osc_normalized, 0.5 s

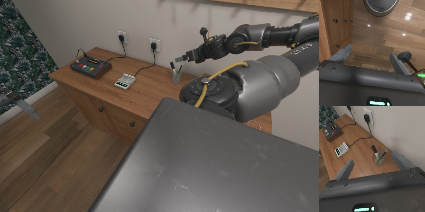R 249 -714 237, 70 -40 -58, -50 -87 -1, 110. L 456 -34 341, 0 0 -100, 0 100 0, 110. Camera 84 -68 612, 28 -56 -78, -89 -45 0

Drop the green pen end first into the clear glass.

done
